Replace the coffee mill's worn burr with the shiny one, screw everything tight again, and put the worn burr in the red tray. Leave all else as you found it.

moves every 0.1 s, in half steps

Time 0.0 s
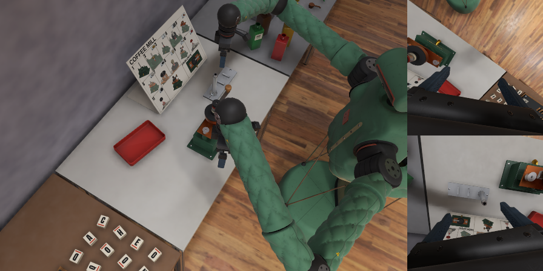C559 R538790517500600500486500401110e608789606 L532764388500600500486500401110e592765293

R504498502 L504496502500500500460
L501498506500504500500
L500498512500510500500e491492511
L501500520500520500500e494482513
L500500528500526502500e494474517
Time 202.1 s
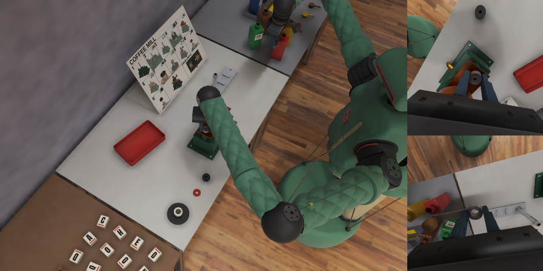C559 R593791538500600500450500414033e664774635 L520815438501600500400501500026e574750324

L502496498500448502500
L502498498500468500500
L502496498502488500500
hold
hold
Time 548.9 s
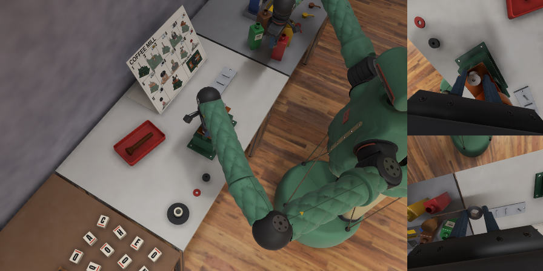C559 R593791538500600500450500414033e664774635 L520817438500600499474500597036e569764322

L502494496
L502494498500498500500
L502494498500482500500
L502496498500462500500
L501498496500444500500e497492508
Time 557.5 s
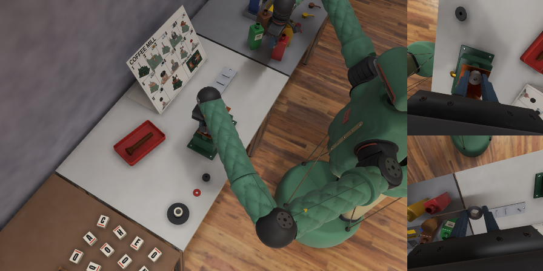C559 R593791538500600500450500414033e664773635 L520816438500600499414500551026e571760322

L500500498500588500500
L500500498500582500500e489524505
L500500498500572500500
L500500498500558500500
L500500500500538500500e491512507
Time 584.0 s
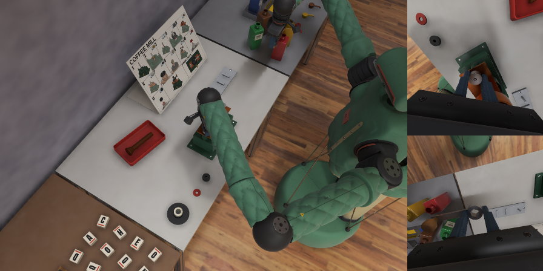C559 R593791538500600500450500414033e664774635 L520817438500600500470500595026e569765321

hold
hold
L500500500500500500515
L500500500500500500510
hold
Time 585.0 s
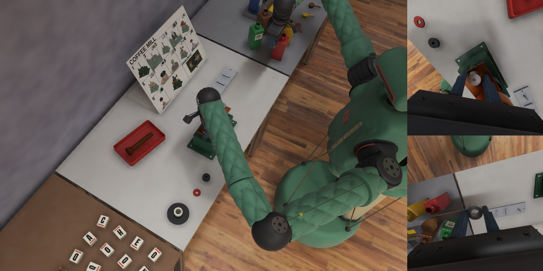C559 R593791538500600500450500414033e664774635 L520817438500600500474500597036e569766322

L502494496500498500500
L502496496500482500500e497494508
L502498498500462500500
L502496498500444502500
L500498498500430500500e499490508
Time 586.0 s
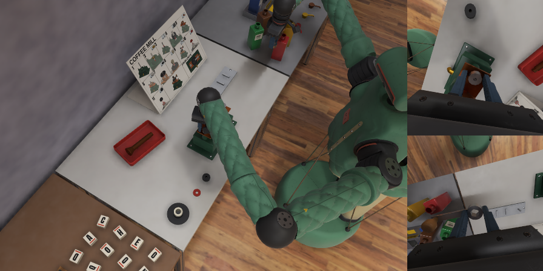C559 R593791538500600500450500414033e664773635 L520817438500600500402500518036e571759322

L502498498500422500500e498486512
L502498498500438500500
L502496498500452500500
L500498498500474500500
hold
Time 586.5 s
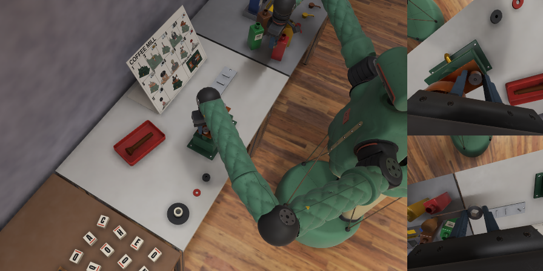C559 R593791538500600500450500414033e664773635 L520817438500600500403500474036e572755323

hold
hold
L502496498502500500464
hold
hold
hold
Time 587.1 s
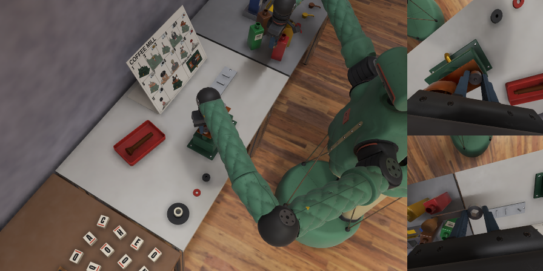C559 R593791538500600500450500414033e664773635 L520817438501600500403501475026e572756323

L502498498
hold
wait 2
L502498498500510502500
L502498496500528502500e493506509
L502498496500546500500
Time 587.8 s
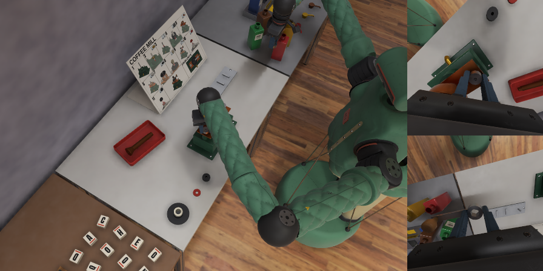C559 R593791538500600500450500414033e664773635 L520817438500600500401501488026e572756322

L502498498500562502500
L502498498500578502500e489520507
L500498498500584500500
L500498498500588500500e489522507
L500498498500590502500
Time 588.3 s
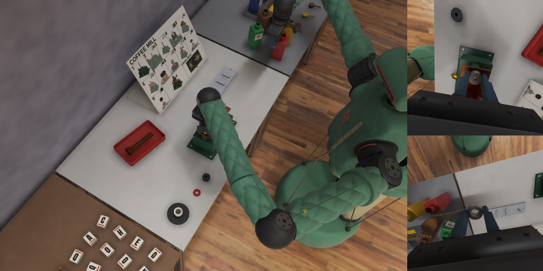C559 R593791538500600500450500414033e664774635 L520817438500600500419500558026e571760322

L500498498500586502500e487522506
L500498498500582500500
L500498498500572500500
L500498498500556500500e491514507
L500498498500538500500
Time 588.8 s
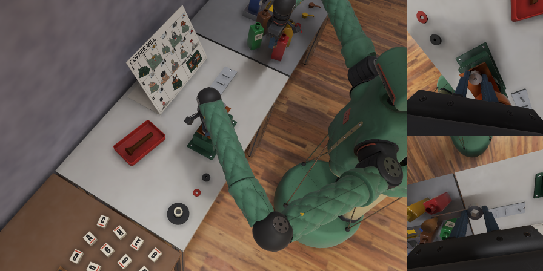C559 R593791538500600500450500414033e664773635 L520817438500600500471500596026e569765321

L500498500500516500500
hold
hold
L498496500500500500514
L498496500500500500510
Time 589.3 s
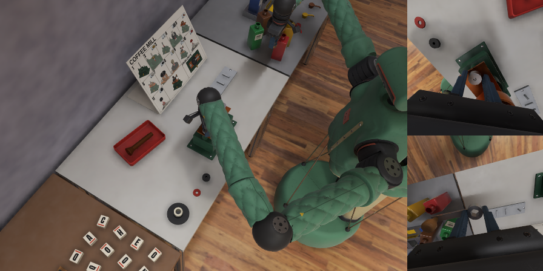C559 R593791538500600500450500414033e664773635 L520817438500600500475500597040e569765322

L500498498
hold
hold
hold
hold
hold
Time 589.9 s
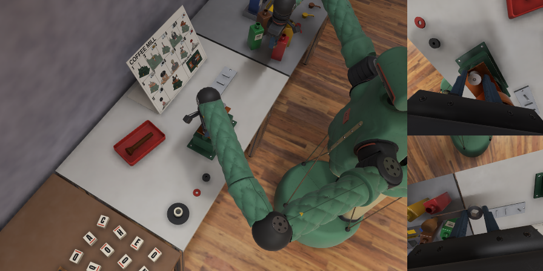C559 R593791538500600500450500414033e664773635 L520817438500600499475501597036e569765322

L502498498500496500500
L502498498500480500500
L502496498500462502500
L502496498502444502500e499492508
L502498498502430500500
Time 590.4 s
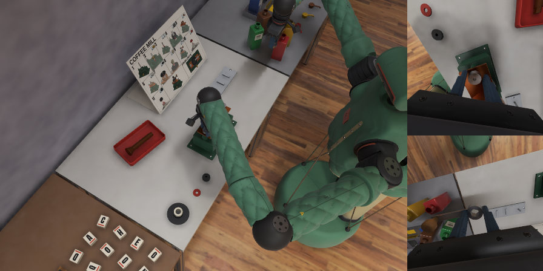C559 R593791538500600500450500414033e664773635 L520817438500600500451500587036e570763322

L501498496500420500500e499488510
L500496498500414500500
L502496498500412500500e500484512
L502498498500412500500
L502496498500416500500e501484510
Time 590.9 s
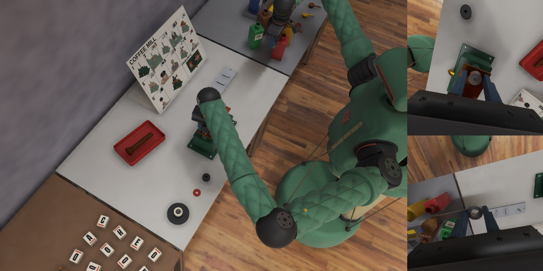C559 R593791538500600500450500414033e664774635 L520817438500600499404500526036e571759322

L502498498502422500500
L502496498502438500500
L502498498500452500500e496492512
L502498498500472500500
hold
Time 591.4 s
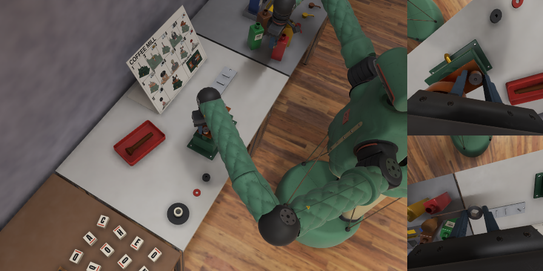C559 R593791538500600500450500414033e664774635 L520817438500600500403500476036e572755323

hold
hold
L502496498500500500464
hold
hold
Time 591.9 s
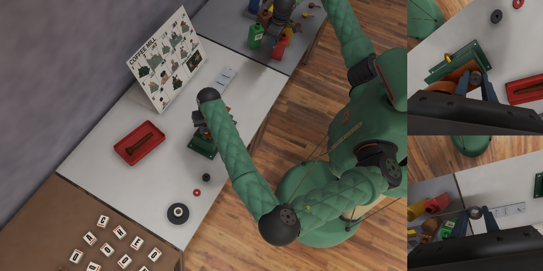C559 R593791538500600500450500414033e664774635 L520817438500600500403500474026e572755323

hold
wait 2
L502496498500510500500
L502496498500528500500
L502498498500548500500
L502498498500564500500e489518507
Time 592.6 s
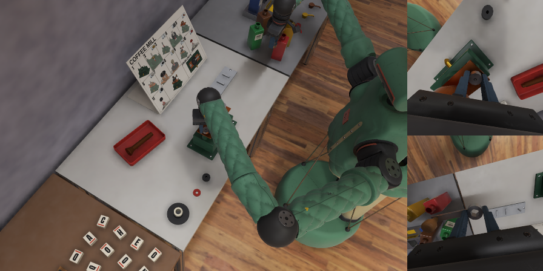C559 R593791538500600500450500414033e664774635 L520817438500600500400500500026e572757322

L502498498500576500500
L502498498500584500500e487522506
L502496498500590500500
L502496498500588500500e487522506
L500496498500586500500
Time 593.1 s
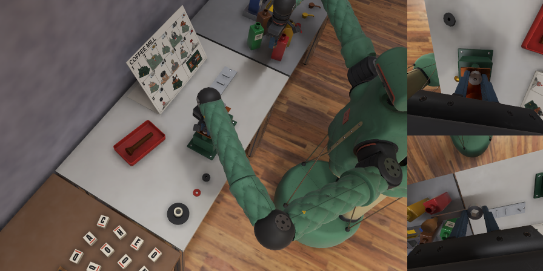C559 R593791538500600500450500414033e664774635 L520817438500600500430500571026e570761322

L500496498500580500500e489520507
L500496498500570500500
L500496500500558500500
L500496500500538500500
L500496500500518500500
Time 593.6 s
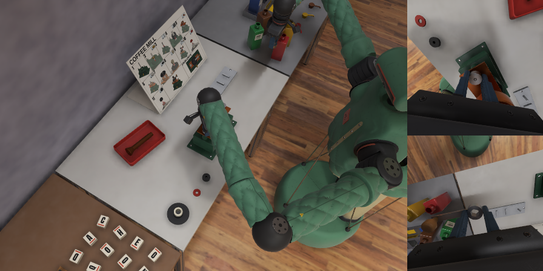C559 R593791538500600500450500414033e664774635 L520817438500600500474500597026e569765321

hold
hold
L500496500500498500514
L500496500500498500510
hold
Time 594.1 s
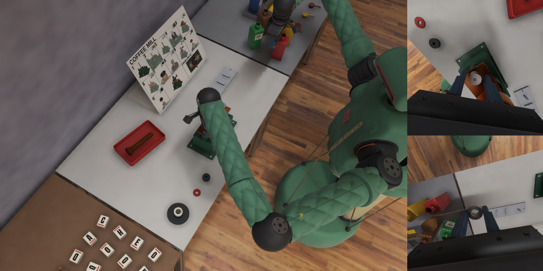C559 R593791538500600500450500414033e664774635 L520817438500600500474500597040e569766321

hold
hold
hold
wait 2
L502498496500498500500
L502498496500482500500e497496508
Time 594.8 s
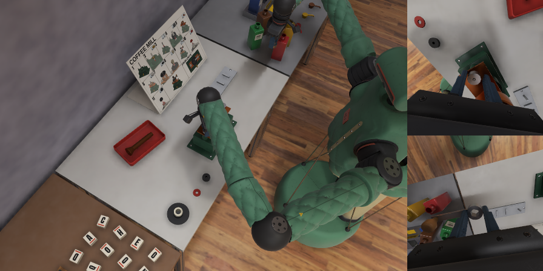C559 R593791538500600500450500414033e664773635 L520817438500600499474501596036e569766322

L502498498500462500500
L502496498500444502500
L502498498500430500500e499490508
L502498498502418500500
L502496498502412500500e499486510
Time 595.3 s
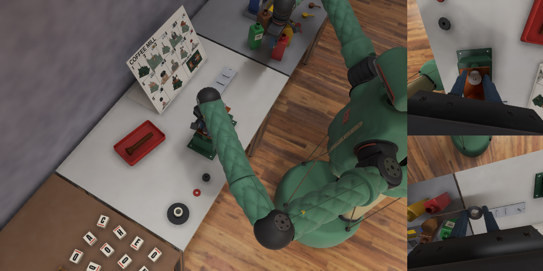C559 R593791538500600500450500414033e664774635 L520817438500600499434501575036e570762322

L502498496500410500500
L500496498500412500500e498484512
L500496498500416500500
L502496498500424500500e500486512
L502498498500438500500
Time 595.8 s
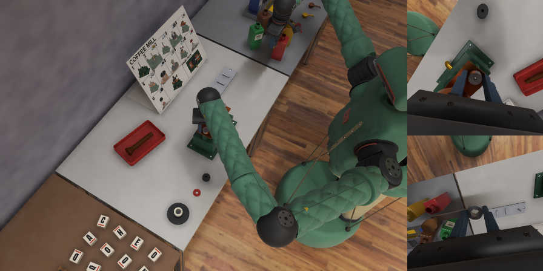C559 R593791538500600500450500414033e664774635 L520817438500600500400500497036e572757323

L502496498500452500500
L502498498500474500500
hold
L502498498
hold
L502498498500500500464
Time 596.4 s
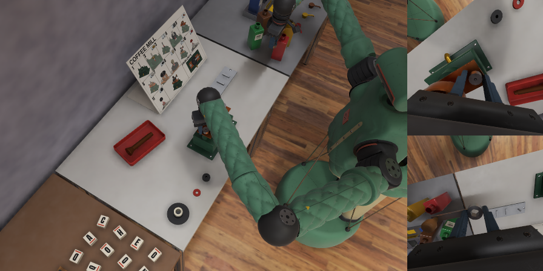C559 R593791538500600500450500414033e664774635 L520817438500600500403500474036e572756323

hold
hold
hold
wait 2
L502496498500504500500
L502496498500518500500
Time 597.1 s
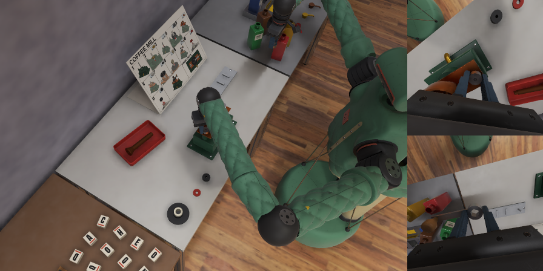C559 R593791538500600500450500414033e664774635 L520817438500600500403500475026e572756323

L502496498500538500500e491508507
L502496498500558500500
L502498498500570500500
L502496498500580500500e489522505
L502496498502588500500
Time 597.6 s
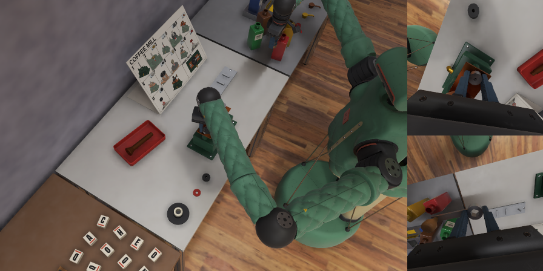C559 R593791538500600500450500414033e664774635 L520817438500600499404500529026e571759322

L502498498500590500500e489524505
L500496498500588500500
L500498500500584500500e489522507
L500498500500578500500
L500496500500564500500
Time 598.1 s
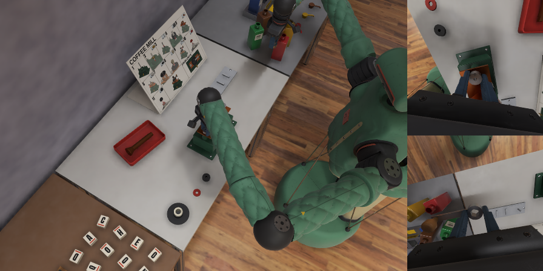C559 R593791538500600500450500414033e664774635 L520817438500600499453501588026e570764322

L500496500500548500500e491512507
L500496500500526500500
hold
hold
hold
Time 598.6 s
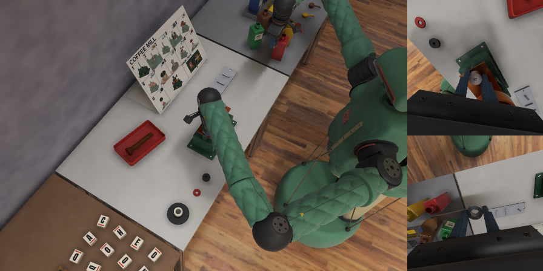C559 R593791538500600500450500414033e664774635 L520817438500600499475501597026e569765322

L500496500500500500514
L500496500500500500510
hold
hold
L504498499500498500500
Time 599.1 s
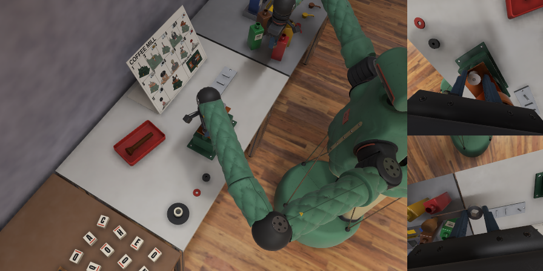C559 R593791538500600500450500414033e664774635 L520817438500600499475501597036e569765322

hold
hold
hold
L502498496500490500500
L502498496500472500500
L502498496500452500500e497494508
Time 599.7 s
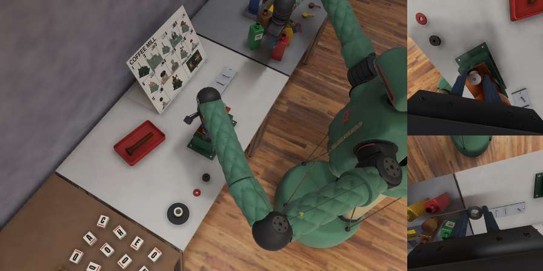C559 R593791538500600500450500414033e664774635 L520817438500600499466501594036e569765322

L500498498500436500500
L500496498502424500500e499488508
L502498498502416500500
L502496496500412500500e499486510
L502498498500410500500
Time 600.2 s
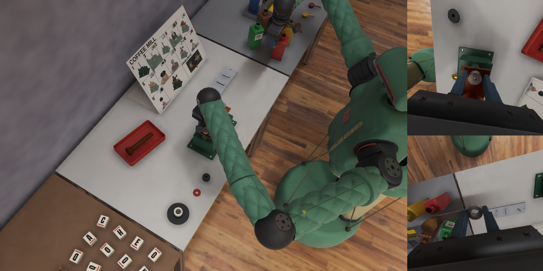C559 R593791538500600500450500414033e664773635 L520817438500600500418500557036e571761322

L500496498500412500500e500482512
L502498498500418500500
L502496498500428500500
L502496498500442500500e496490512
L502498498500462500500
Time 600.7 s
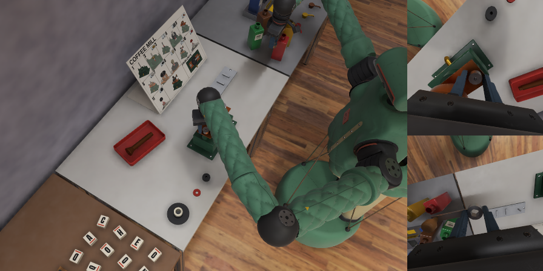C559 R593791538500600500450500414033e664774635 L520817438500600500402500482036e572756323

L502498498
hold
L502498498500500500500
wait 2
L502498498500500500464
hold
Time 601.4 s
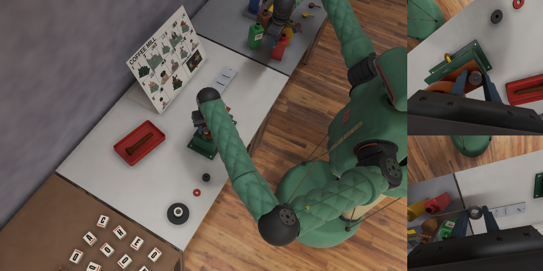C559 R593791538500600500450500414033e664774635 L520817438501600500403501474036e572755323

hold
hold
hold
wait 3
L502498498500510502500
L502498498500528500500
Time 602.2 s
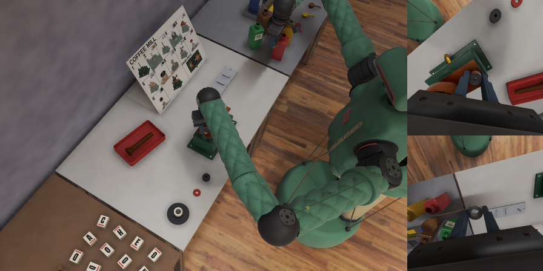C559 R593791538500600500450500414033e664774635 L520817438500600500402500480026e572755323

L502498498500548500500
L502498498500564500500e489518507
L502498498500578500500
L502498498500584500500e489522505
L502498498500588500500
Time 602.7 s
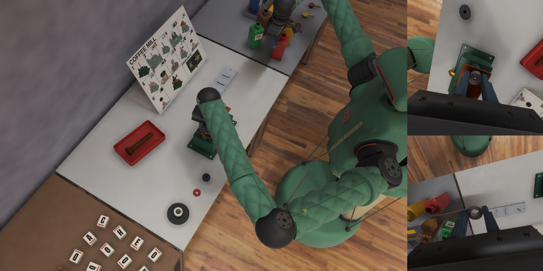C559 R593791538500600500450500414033e664774635 L520817438500600499407501536026e571760322

L502496498500590500500e489524505
L500496498502586500500
L500496498500580500500e489520505
L500496498500570500500
L500496500500558500500
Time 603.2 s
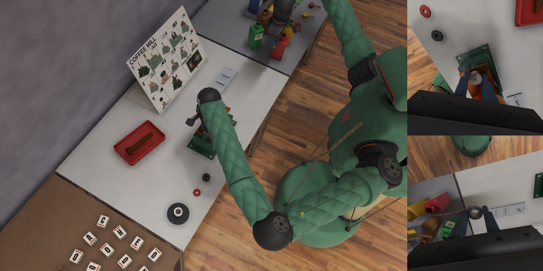C559 R593791538500600500450500414033e664773635 L520817438500600499463501593026e570764322

L500496500500538500500
hold
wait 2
L500496500500500500514
L500496500500500500510
hold
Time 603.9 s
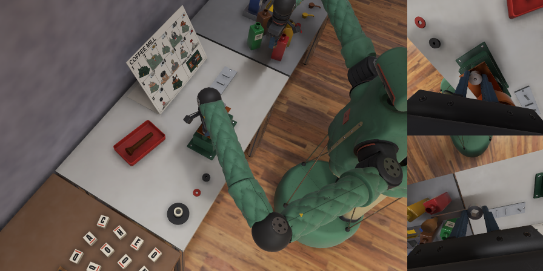C559 R593791538500600500450500414033e664774635 L520817438500600499475501597026e569766322

hold
hold
hold
hold
hold
L502498498502490500500e497498506
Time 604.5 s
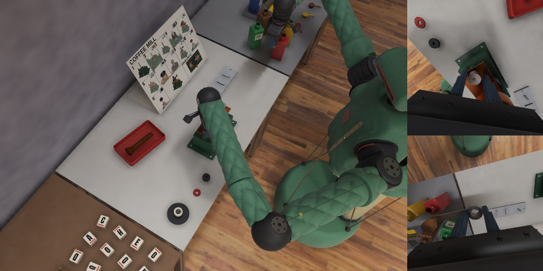C559 R593791538500600500450500414033e664774635 L520817438500600499474501597036e569766322

L502498498502472500500
L502496496500452500500
L501496496500436500500e497492510
L501498496500424500500
L502498498500414500500e501484510
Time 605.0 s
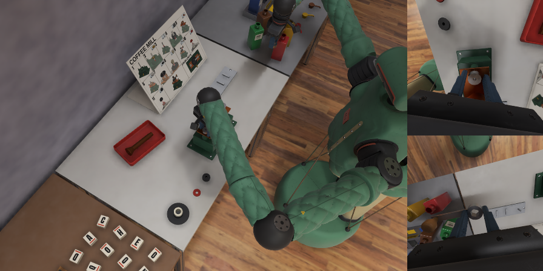C559 R593791538500600500450500414033e664773635 L520817438500600500427500569036e570763322

L502498498500410500500
L502496498500412500500e499484510
L502496498500412500500
L502496498500418500500e499486510
L502500496500430500500
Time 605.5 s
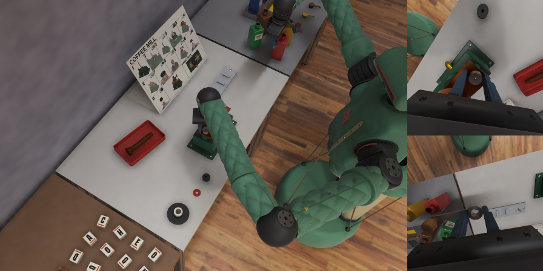C559 R593792538500600500450500414033e664773635 L520817438500600500400500497036e571757323

L502496498500444500500
L502498498500462500500e497494510
L500498498500484500500
hold
hold
hold
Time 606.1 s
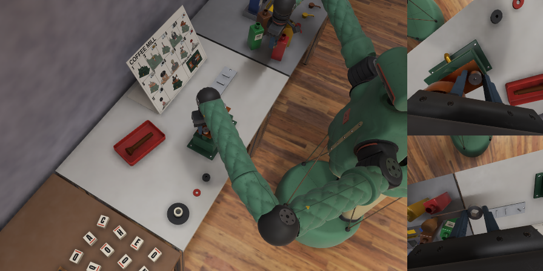C559 R593791538500600500450500414033e664773635 L520817438501600500403500475036e572755323

L502496498502500500464
hold
hold
hold
hold
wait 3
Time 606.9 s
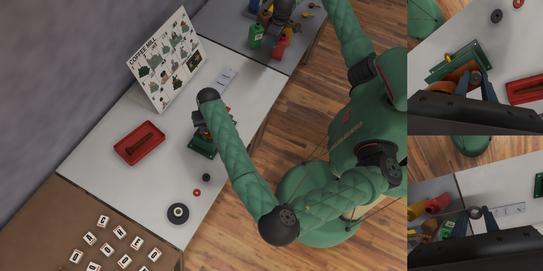C559 R593791538500600500450500414033e664773635 L520817438501600500403501474026e572756323

L502498498500510502500
L502498498500528502500
L502498498500548502500
L502498498500564502500e489516507
L502498498500576502500
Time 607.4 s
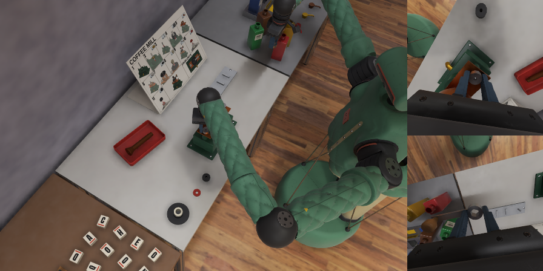C559 R593791538500600500450500414033e664773635 L520817438501600500401501514026e571758322

L502498498500584502500e489522507
L500498498500588502500
L500498498500592502500e489524507
L500498498500588502500
L500498498500580502500e489520507
